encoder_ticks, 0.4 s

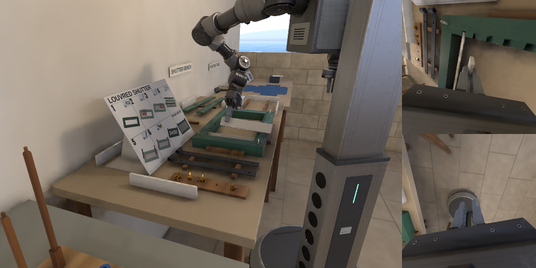R joints 79 43 -104 112 -73 -15 -12, 438 -290 159, 0 0 -100, -18 -98 0, 15. L joints 75 34 -133 115 -73 -7 51, 231 375 88, -47 34 -82, 71 -41 -57, 7. Torso joints 942. Base. Camera -824 677 446, 92 -15 -37, -17 -99 0
2949,2540,869,3322,1215,1877,1908,15,2904,2439,533,3357,1221,1965,2627,7,942,0,0,2048

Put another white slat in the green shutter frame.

2949,2540,869,3321,1215,1877,1907,15,2939,2489,507,3299,1232,1985,2514,0,942,0,0,2048
